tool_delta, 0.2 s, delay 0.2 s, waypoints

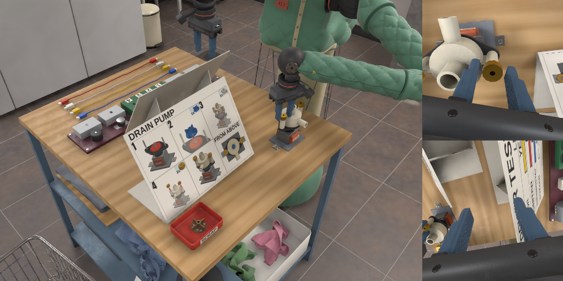R -22 616 1167, 0 100 0, -71 0 71, 55. L 248 806 1064, 0 100 0, -89 0 -46, 34. Base. Camera 948, 0 65 76, 100 0 0

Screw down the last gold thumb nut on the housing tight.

R500500501500500499500 L500500501500500439485 B500500500
